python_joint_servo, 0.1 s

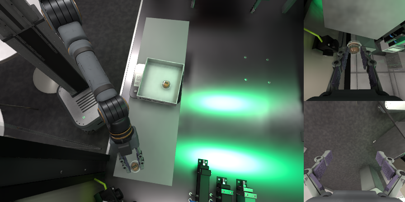R joints -19 84 89 84 -71 -1, 394 -548 174, 0 0 -100, 0 100 0, 106. L joints 34 -9 53 6 -50 -22, 713 79 99, 58 -23 -78, 37 93 0, 32. Torso joints 869. Camera 755 146 717, -29 17 -94, 59 81 -3
right.servo_j([-0.325, 1.461, 1.557, 1.465, -1.244, -0.014])
right.gripper.move(0.106)
left.servo_j([0.593, -0.161, 0.924, 0.098, -0.878, -0.377])
left.gripper.move(0.032)
torso.move(0.869)

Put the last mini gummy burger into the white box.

right.servo_j([-0.330, 1.466, 1.557, 1.470, -1.240, -0.013])
left.servo_j([0.561, -0.158, 0.977, 0.093, -0.900, -0.370])
left.gripper.move(0.029)
